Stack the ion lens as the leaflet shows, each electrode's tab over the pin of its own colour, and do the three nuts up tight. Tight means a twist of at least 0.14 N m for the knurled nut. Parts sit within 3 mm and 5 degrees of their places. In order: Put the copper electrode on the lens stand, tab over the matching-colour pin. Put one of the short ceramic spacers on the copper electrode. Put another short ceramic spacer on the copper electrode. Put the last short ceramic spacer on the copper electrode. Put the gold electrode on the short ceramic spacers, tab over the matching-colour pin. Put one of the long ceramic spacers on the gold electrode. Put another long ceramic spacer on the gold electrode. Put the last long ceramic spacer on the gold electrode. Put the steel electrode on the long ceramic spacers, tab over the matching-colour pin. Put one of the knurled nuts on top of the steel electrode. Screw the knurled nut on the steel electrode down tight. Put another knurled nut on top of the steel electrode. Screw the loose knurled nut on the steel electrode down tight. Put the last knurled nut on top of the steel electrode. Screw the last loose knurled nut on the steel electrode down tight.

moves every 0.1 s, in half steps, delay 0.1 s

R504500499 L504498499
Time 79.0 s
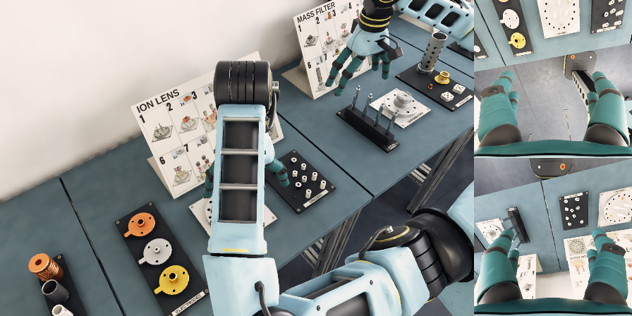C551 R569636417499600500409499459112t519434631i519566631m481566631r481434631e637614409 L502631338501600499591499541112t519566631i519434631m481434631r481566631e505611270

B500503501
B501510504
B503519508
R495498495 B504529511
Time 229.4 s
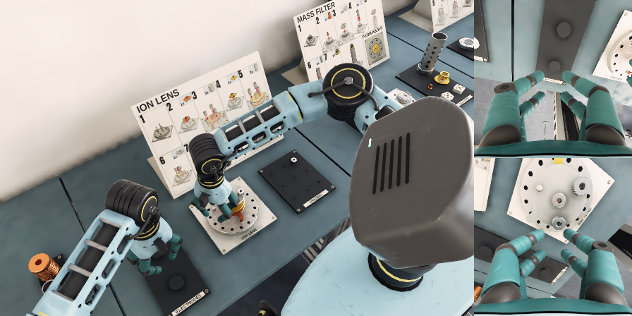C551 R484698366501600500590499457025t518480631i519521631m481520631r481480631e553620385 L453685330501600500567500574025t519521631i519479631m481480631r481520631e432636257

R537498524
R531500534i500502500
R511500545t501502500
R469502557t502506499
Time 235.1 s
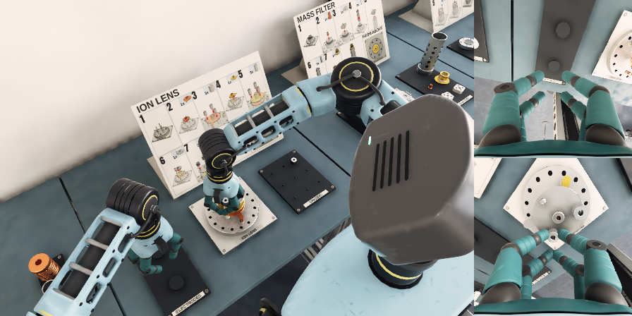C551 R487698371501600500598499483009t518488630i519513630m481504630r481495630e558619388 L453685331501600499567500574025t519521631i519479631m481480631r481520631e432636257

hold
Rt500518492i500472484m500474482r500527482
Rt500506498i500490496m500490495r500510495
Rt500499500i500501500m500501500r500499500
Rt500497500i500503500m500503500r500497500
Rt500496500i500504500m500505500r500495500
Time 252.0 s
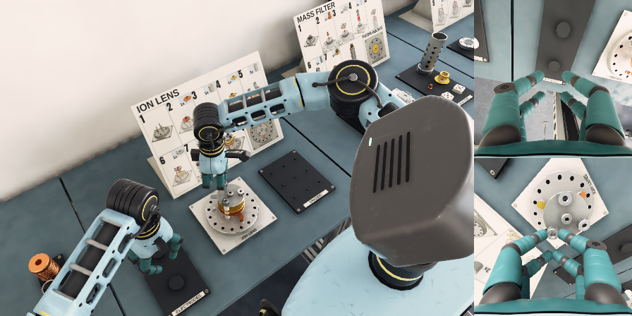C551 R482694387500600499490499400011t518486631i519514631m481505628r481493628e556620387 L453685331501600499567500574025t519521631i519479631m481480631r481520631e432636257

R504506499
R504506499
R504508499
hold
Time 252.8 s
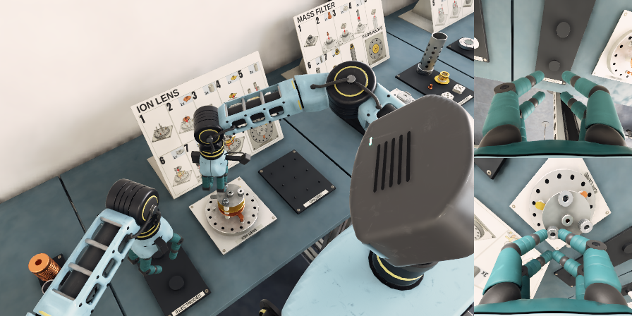C551 R482697387500600499489499401011t518486631i519514631m481505628r481493628e556620387 L453685331501600499567500574025t519521631i519479631m481480631r481520631e432636257

R509500512500584500500
R512500514500588500500
R511500512500584502500
R510500508500560502500
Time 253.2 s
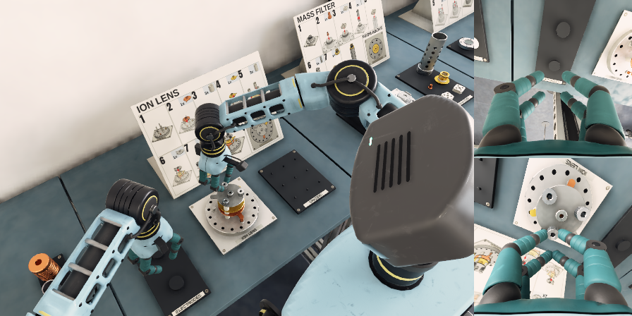C551 R483697388500600499445499416011t518486631i519514631m481505628r481493628e556619387 L453685331501600499567500574025t519521631i519479631m481480631r481520631e432636257

hold
R504500501500512500500
hold
hold
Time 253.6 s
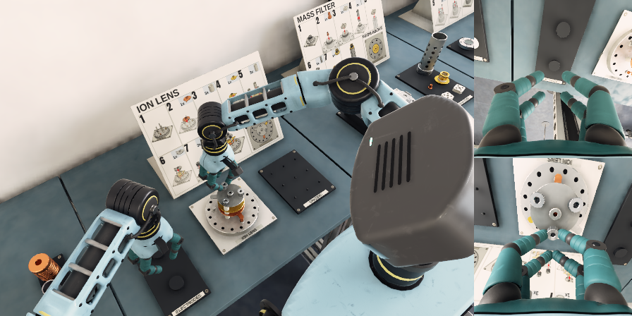C551 R484697389499600499426499433011t518486631i519514631m481505628r481493628e557618387 L453685331501600499567500574025t519521631i519479631m481480631r481520631e432636257

hold
Rt500505498i500492497m500496498r500504498
Rt500499500i500499500m500499500r500499500
Rt500498500i500502500m500502500r500498500
Rt500496500i500504500m500504500r500496500
Rt500494500i500506500m500510501r500493501
Ri500506500m500511502r500491502
Rt500497500i500503500m500510502r500492502
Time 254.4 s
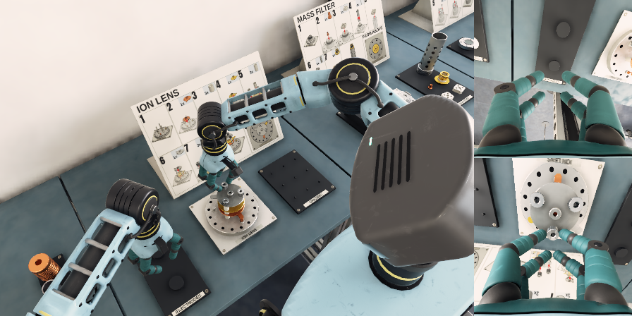C551 R484697389499600499425499434017t518483631i519517631m481508628r481490628e557618387 L453685331501600499567500574025t519521631i519479631m481480631r481520631e432636257

Rm500507502r500494502
R497502497500506500500r500496501
R488504493500514500500m500503501r500497501
R485506481500518500500
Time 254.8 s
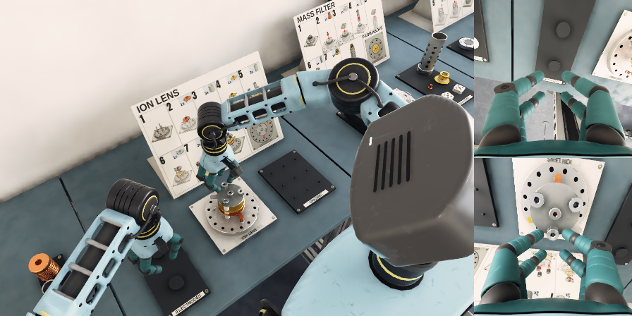C551 R484697389499600499425499434025t518479631i519521631m481518630r481482630e556618387 L453685331501600499567500574025t519521631i519479631m481480631r481520631e432636257

R489504464
R516502473
R555500507t501506499
R562500534t501508499
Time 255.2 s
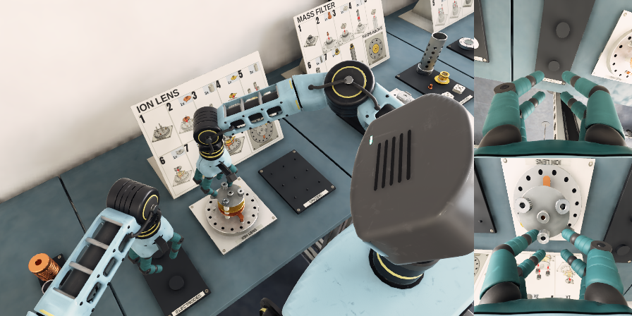C551 R482698386499600500420499440031t518473632i519521631m481520631r481480631e554618385 L453685331501600499567500574025t519521631i519479631m481480631r481520631e432636257

R531498542t501503500
R502500541t500500501
R491500547t500499500
R473500531i500492499
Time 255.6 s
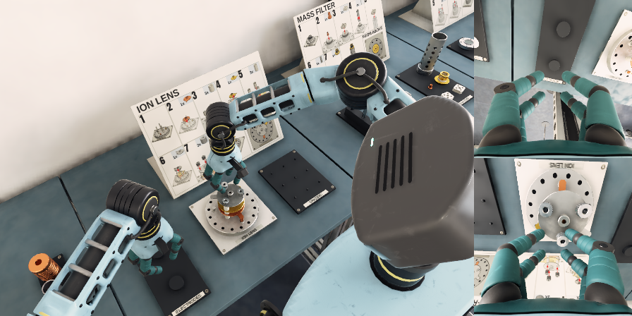C551 R488698390499600499420499440029t519481631i519526632m481520631r481480631e560617389 L453685330501600500567500574025t519521631i519479631m481480631r481520631e432636257

R440502490i500488498
R440500457
R474498451i500498499
R510496456i500501500
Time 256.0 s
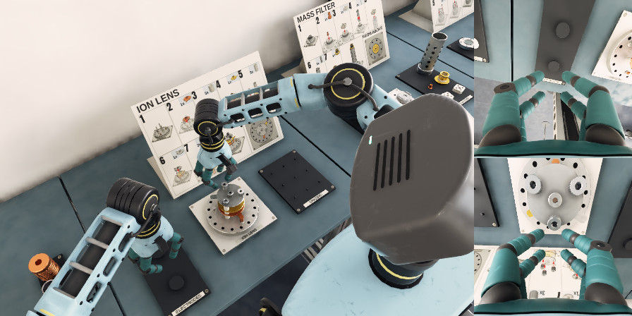C551 R481698392500600499420499440024t519480631i519520631m481520631r481480631e553621385 L453685331501600499567500574025t519521631i519479631m481480631r481520631e432636257

R523498457
R538500472
R565500505e545474526
R565500529
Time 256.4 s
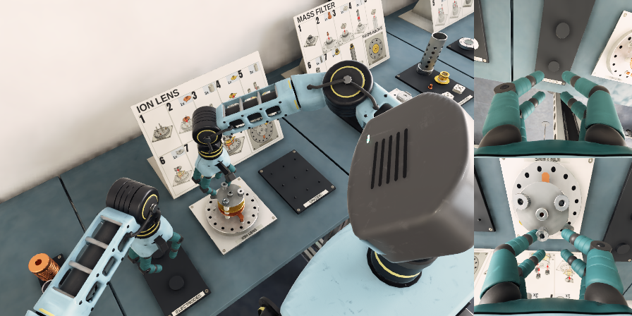C551 R481698387499600500420499440029t518474632i519520631m481520631r481480631e555618385 L453685331501600499567500574025t519521631i519479631m481480631r481520631e432636257

R530498540
R498500542
R490502550
R471502534i500493499
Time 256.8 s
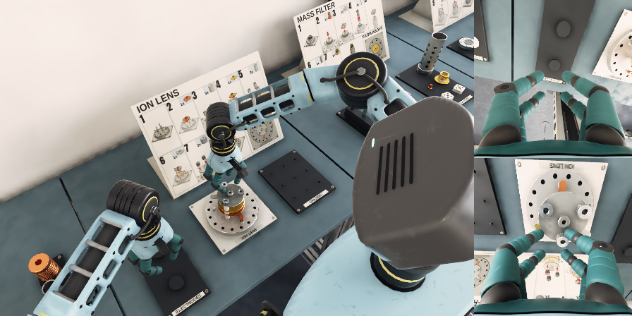C551 R489698390499600500420499440029t519479631i519525632m481520631r481480631e560617388 L453685330501600500567500574025t519521631i519479631m481480631r481520631e432636257

R440500490i500489498
R437500454
R473496449i500498499
R510498456i500501500
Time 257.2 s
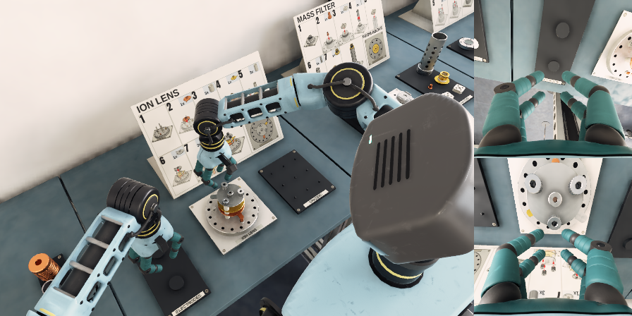C551 R482698393499600499420499440025t519479631i519521631m481520631r481480631e553621385 L453685331501600499567500574025t519521631i519479631m481480631r481520631e432636257

R523498457
R540500472
R565498507
R565498531t501506499
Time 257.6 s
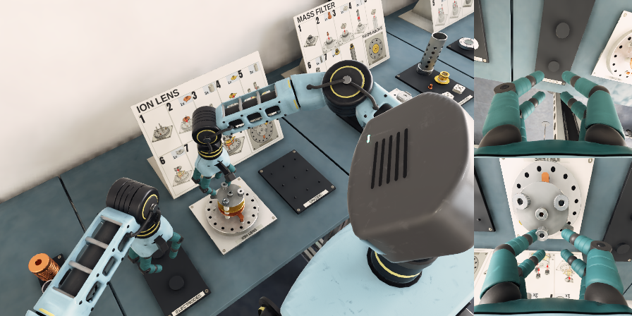C551 R482698387499600500420499440030t518474632i519520631m481520631r481480631e554618385 L453685331501600499567500574025t519521631i519479631m481480631r481520631e432636257

R530498540t500502500
R499500539
R490502550
R471502534i500493499
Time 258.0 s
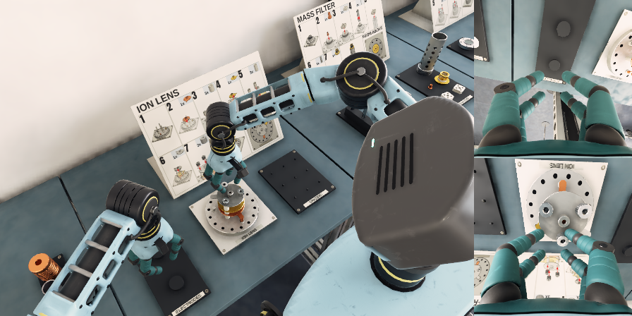C551 R488697390499600499420499440031t519480631i519527632m481520631r481480631e560617389 L453685330501600500567500574025t519521631i519479631m481480631r481520631e432636257

R440500490i500488498
R438500456
R474498451i500497499
R510498456i500501500
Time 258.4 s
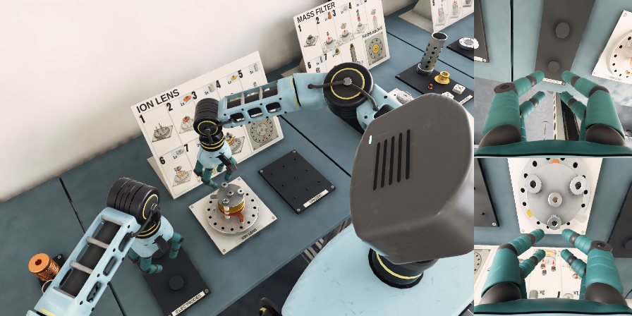C551 R481698392500600499420499440024t519480631i519520631m481520631r481480631e553621385 L453685331501600499567500574025t519521631i519479631m481480631r481520631e432636257

R523498457
R540500472
R567500506
R567500531
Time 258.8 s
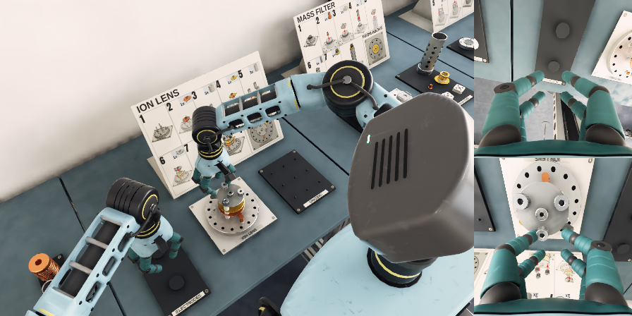C551 R482698387499600500420499440029t518475632i519520631m481520631r481480631e554618385 L453685331501600499567500574025t519521631i519479631m481480631r481520631e432636257

R530500540
R492500527
R472502505
R474500494i500493499
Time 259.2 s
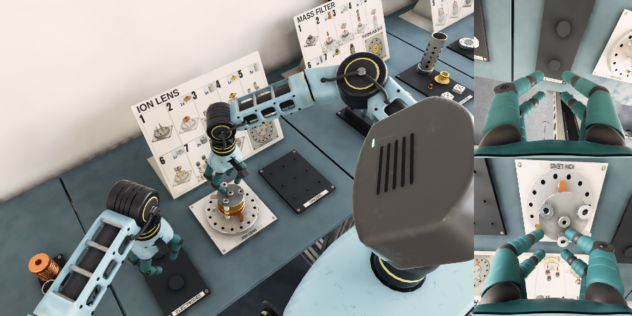C551 R488698390499600499420499440031t519479631i519526632m481520631r481480631e560617389 L453685330501600500567500574025t519521631i519479631m481480631r481520631e432636257

R485500491i500493499
Ri500497500
Ri500499500
Ri500501500
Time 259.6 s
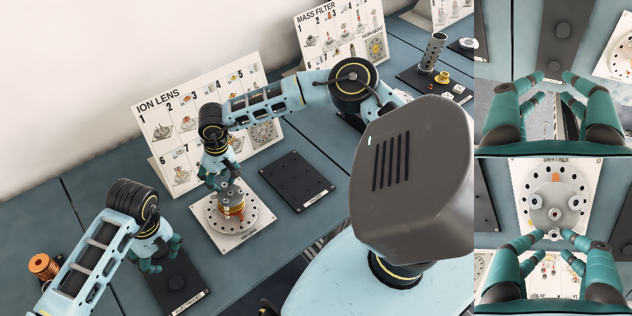C551 R485698390499600499420499440024t519479631i519520631m481520631r481480631e557618387 L453685331501600499567500574025t519521631i519479631m481480631r481520631e432636257

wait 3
R504498499
hold
hold
R492498494
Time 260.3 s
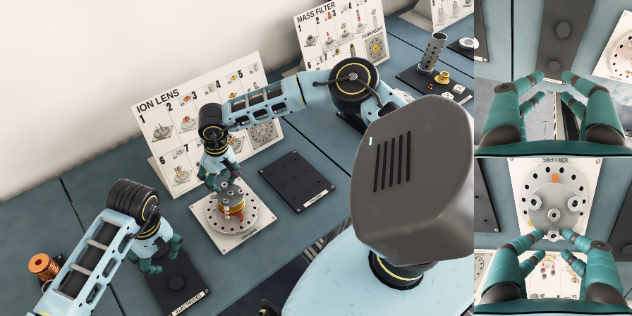C551 R485698389499600500420499440025t519480631i519521631m481520631r481480631e557618387 L453685331501600499567500574025t519521631i519479631m481480631r481520631e432636257

R482498486
R482498469
R497498462
R534498490
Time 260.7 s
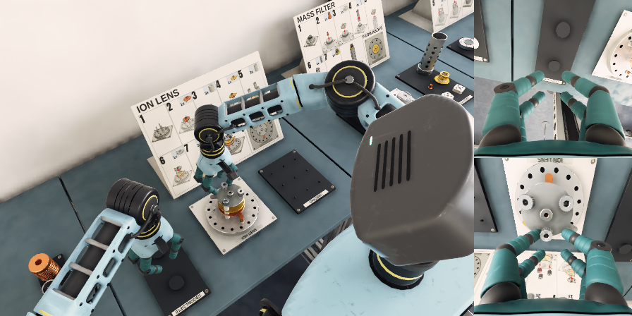C551 R482698387499600500420499440030t518475632i519521631m481520631r481480631e555619386 L453685331501600499567500574025t519521631i519479631m481480631r481520631e432636257

R564498526t500507498
R547498542t500506498
R514500540t500501500
R492500543
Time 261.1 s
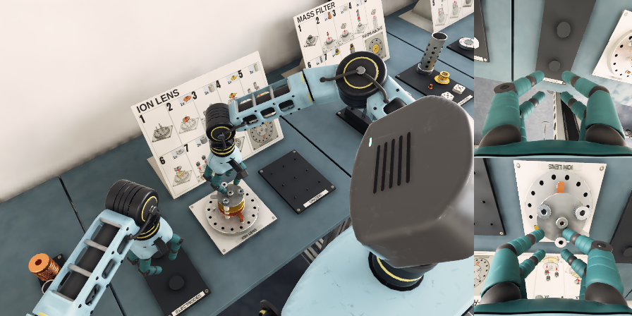C551 R489697389499600499420499440028t518481630i519524632m481520631r481480631e560616389 L453685330501600500567500574025t519521631i519479631m481480631r481520631e432636257

R485500547i500494499
R456500515i500490498
R433500469i500487498
R455498449i500492499
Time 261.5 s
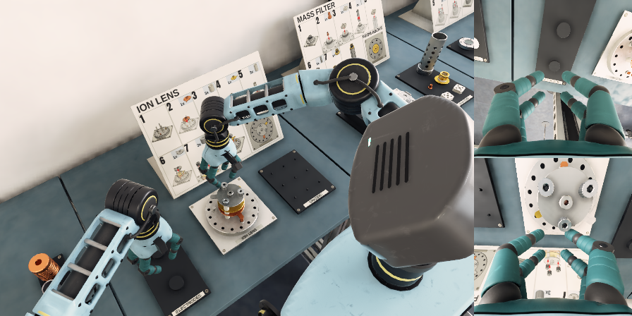C551 R484698394499600499420499440027t518480631i519523631m481520631r481480631e558619388 L453685331501600499567500574025t519521631i519479631m481480631r481520631e432636257

R494496452i500499500
R518496456
R527498460
R552498485i500502500
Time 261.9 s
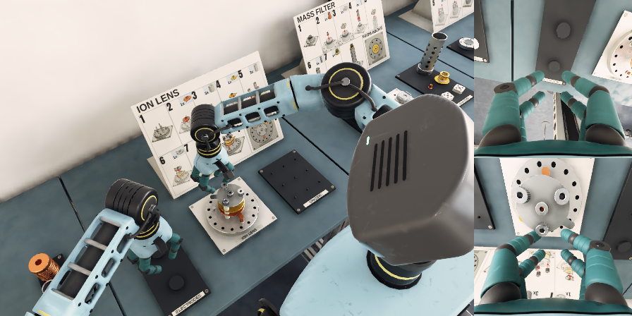C551 R480697389499600500420499440027t517476632i519519631m481520631r481480631e554619385 L453685331501600499567500574025t519521631i519479631m481480631r481520631e432636257

R571498520e553476530
R549498540t501504499
R512500540
R490502544t500500499
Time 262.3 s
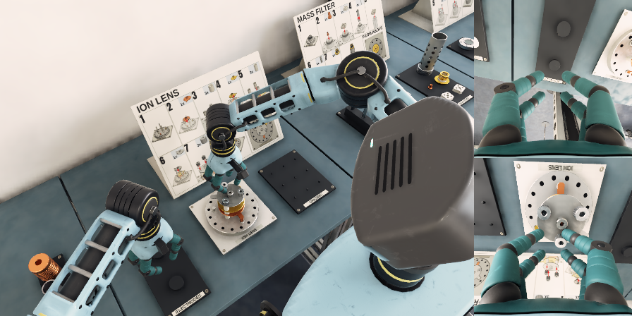C551 R489697389499600500420499440027t519480631i519523631m481520631r481480631e560616389 L453685330501600500567500574025t519521631i519479631m481480631r481520631e432636257

R483502547t500499500i500495499
R458502514t500499500i500491498
R435500469i500488498
R454498447i500493499
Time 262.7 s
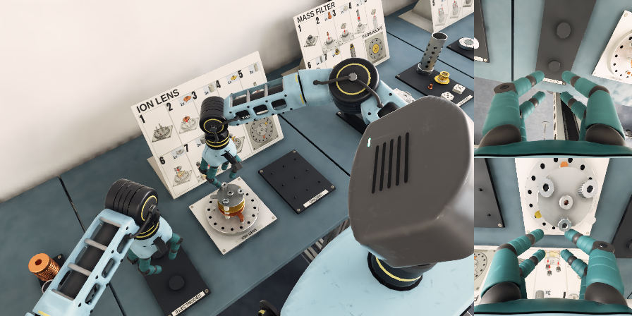C551 R484698394499600499420499440028t519479631i519523631m481520631r481480631e557619388 L453685331501600499567500574025t519521631i519479631m481480631r481520631e432636257

R494496452i500499500
R518498456
R527500460t500502500
R552500485t501506499
